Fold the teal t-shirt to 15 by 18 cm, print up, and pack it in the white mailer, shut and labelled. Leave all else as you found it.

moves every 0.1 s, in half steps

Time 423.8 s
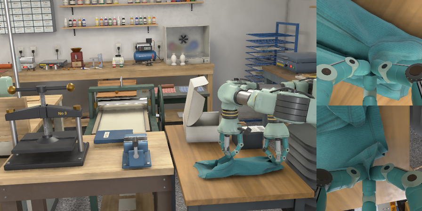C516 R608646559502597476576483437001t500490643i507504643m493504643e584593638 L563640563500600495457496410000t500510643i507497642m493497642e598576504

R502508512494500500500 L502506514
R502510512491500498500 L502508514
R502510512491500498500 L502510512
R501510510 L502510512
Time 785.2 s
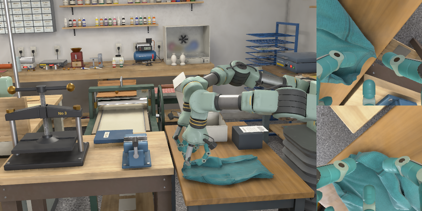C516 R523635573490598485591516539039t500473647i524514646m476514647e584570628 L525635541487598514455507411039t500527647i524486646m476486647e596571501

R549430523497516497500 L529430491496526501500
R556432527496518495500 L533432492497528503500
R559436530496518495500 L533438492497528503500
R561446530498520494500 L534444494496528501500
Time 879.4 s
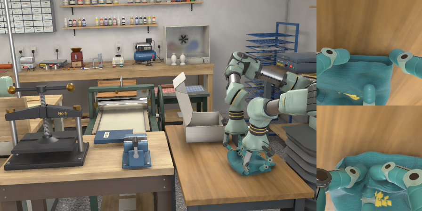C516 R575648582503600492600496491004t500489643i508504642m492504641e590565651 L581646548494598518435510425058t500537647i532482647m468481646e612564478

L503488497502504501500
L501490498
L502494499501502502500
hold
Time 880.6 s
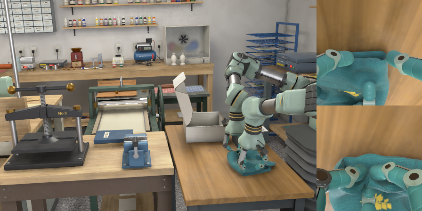C516 R575649583502600492600497491004t500489643i508504642m492504641e590565651 L578645549498598518427511433049t500533647i528484646m472484646e611564479

R501504502 L486500508497516497500
R501502502 L489500505497512497500
L493500504498510499500
R502500501
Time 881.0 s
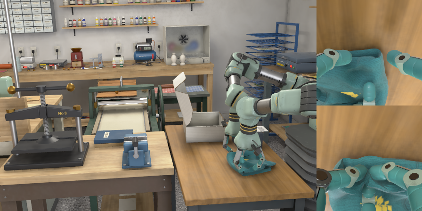C516 R575650583502600492600497491004t500489643i508504642m492504641e590565651 L576646550501599516422511438051t500534647i529483646m471483646e609565482

hold
hold
hold
L502502501
L502508501
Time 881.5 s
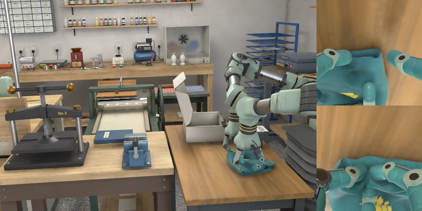C516 R575650583502600492600497491004t500489643i508504642m492504641e590566651 L576646550501599516422511439051t500534647i529483646m471483646e608565483

L504514501
L504520501
L504518501
L504516501
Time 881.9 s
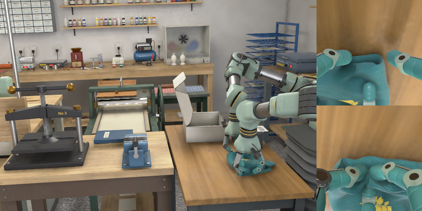C516 R575650583502600492600497491004t500489643i508504642m492504641e590566651 L576650550501599516422511439051t500534647i529483646m471483646e607567483

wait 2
L502498501
hold
Lm499499500
hold
L502500501
L502502501
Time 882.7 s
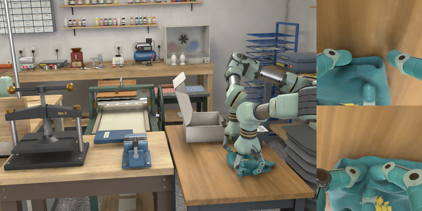C516 R575650583502600492600497491004t500489643i508504642m492504641e590566651 L576650550501599516422511439052t500534647i529483646m470483646e607568483

hold
L502502501
L502502501
L502502501
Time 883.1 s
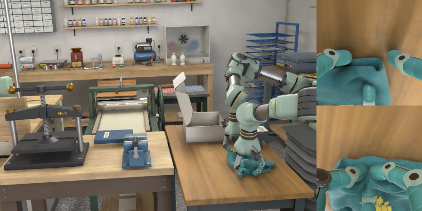C516 R575650583502600492600497491004t500489643i508504642m492504641e590566651 L576651550501599516422511439052t500534647i529483646m470483646e607568483

L502502501
Lt500498500i499501500m502501500
L503502503t500495498i494504498m506504498
Lt500499500i499501500m502501500
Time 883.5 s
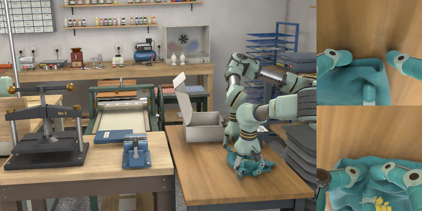C516 R575650583502600492600497491004t500489643i508504642m492504641e590566651 L576652551501599516422511439048t500532646i527484646m472484646e607568483

L501502504t500495499i493504498m507504498
Lt500499501i500500501m501500501
L502502501t500494499i492504498m508504498
L502502501t500488496i485509494m516509494
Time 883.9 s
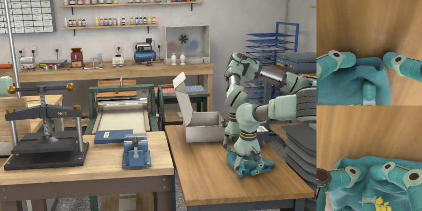C516 R575650583502600492600497491004t500489643i508504642m492504641e590566651 L576652551501599516422511439039t500528646i523487645m475486645e606569483

Lt500488496i484509494m516509494
L502502501t500494499i493504498m508505498
Lt500500502i500500502m501500502
L502500501t500502502i504498503m498499503
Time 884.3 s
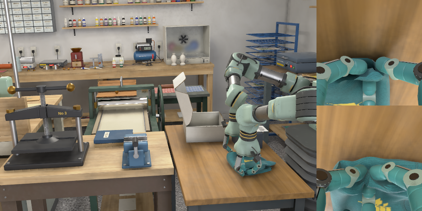C516 R575650583502600492600497491004t500489643i508504642m492504641e590566651 L576653551501599516422511439015t500518644i511494642m487492642e606569484

L502502501i504498503m498499502
Lt500501501m497498502
Lt500501501i503498502
Lt500502501m496498502
Lt500503501i504498501m495497502
L503504503t500506502i507496502m492496503
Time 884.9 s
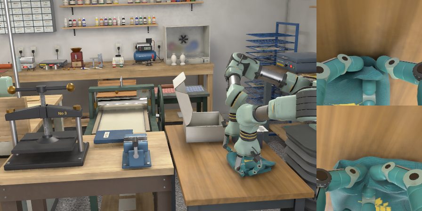C516 R575650583502600492600497491004t500489643i508504642m492504641e590566651 L576653551501599516422511439020t500519645i515491645m485491643e606569484

Lt500508502i509495502m491495503
L501502502t500509502m491495503
Lt500510502i507496501m491495503
Lt500509502i506496501m492495503
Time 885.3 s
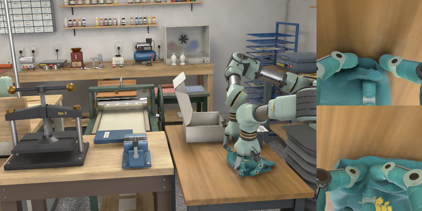C516 R575650583502600492600497491004t500489643i508504642m492504641e590566651 L577652552501599516422511439034t500524645i523487646m479488645e606569484

Lt500509502i505497500m493496502
Lt500505502i501499500m497499501
L502504501t500495499i489506497m509506497
Lt500485495i477513490m521512490
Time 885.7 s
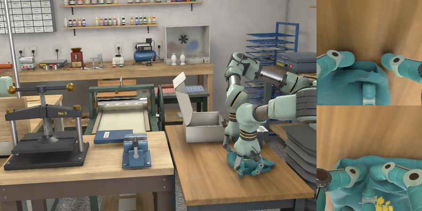C516 R575650583502600492600497491004t500489643i508504642m492504641e590566651 L576652552501599516422511439037t500525645i524486646m477486646e606569484

Lt500477489i470518482m530517482
Lt500483492i480512488m521512488
Lt500494498i493504497m510506496
L502500501t500499501i498500501m504502500
